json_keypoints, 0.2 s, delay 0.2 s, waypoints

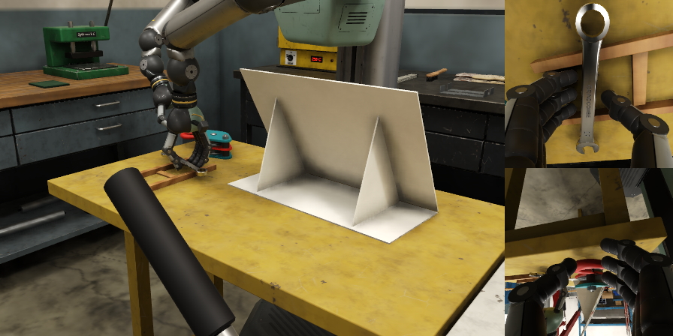R 379 -256 899, -15 66 -73, -98 -22 1, 28, tips 0 -23 144, 23 22 146, 0 22 146, -23 22 146. L 464 23 883, -3 -7 -100, 100 7 -4, 28, tips 0 24 145, 23 -22 147, 0 -22 147, -23 -22 147. Base. Camera 864 1139 1263, -44 -84 -32, -89 46 0
{"right": {"points": [396.7, -335.6, 986.5, 402.0, -250.7, 898.5, 355.0, -261.1, 898.8], "thumb": [0.0, -23.5, 144.5], "index": [23.0, 22.2, 146.4], "middle": [0.0, 22.4, 146.2], "ring": [-23.0, 22.3, 146.3]}, "left": {"points": [467.6, 32.0, 1002.5, 487.9, 24.9, 882.1, 440.0, 21.3, 883.8], "thumb": [0.0, 23.7, 145.0], "index": [23.0, -21.8, 146.7], "middle": [0.0, -22.0, 146.7], "ring": [-23.0, -22.2, 146.8]}, "base": [0.0, 0.0, 0.000]}

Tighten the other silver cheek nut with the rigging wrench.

{"right": {"points": [396.0, -335.8, 986.8, 401.3, -250.9, 898.8, 354.2, -261.3, 899.2], "thumb": [0.0, -23.8, 144.6], "index": [23.0, 22.4, 146.4], "middle": [0.0, 22.6, 146.3], "ring": [-23.0, 22.2, 146.3]}, "left": {"points": [470.8, 17.9, 1000.7, 487.0, 19.5, 879.3, 438.9, 14.2, 882.5], "thumb": [0.0, 24.1, 144.9], "index": [23.0, -21.5, 146.6], "middle": [0.0, -22.2, 146.6], "ring": [-23.0, -22.3, 146.8]}, "base": [0.1, 0.0, 0.000]}
